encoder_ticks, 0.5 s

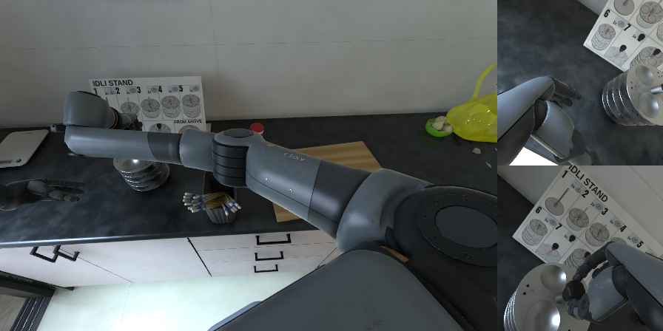R joints 74 0 -60 46 28 -80 80, 711 91 197, 0 -1 -100, 94 -34 0, 15, tips 17 24 124, 25 66 125, 6 45 63, -14 43 56. L joints 57 71 -81 66 -40 48 -160, 625 273 149, -22 -79 -57, -81 -18 56, 96, tips 17 13 122, 29 -106 123, 6 -107 125, -18 -107 121. Torso joints 759. Camera 119 -33 659, 57 -28 -77, -44 -90 0
2895,2045,1363,2566,2363,1135,2957,15,17,24,124,25,66,125,6,45,63,-14,43,56,2692,2855,1122,2795,1598,2588,227,96,17,13,122,29,-106,123,6,-107,125,-18,-107,121,759

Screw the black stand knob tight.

2895,2044,1364,2565,2364,1137,2956,21,16,20,124,25,71,125,6,45,63,-13,43,56,2692,2855,1123,2795,1599,2588,227,96,17,13,122,29,-106,123,6,-107,125,-18,-107,121,759
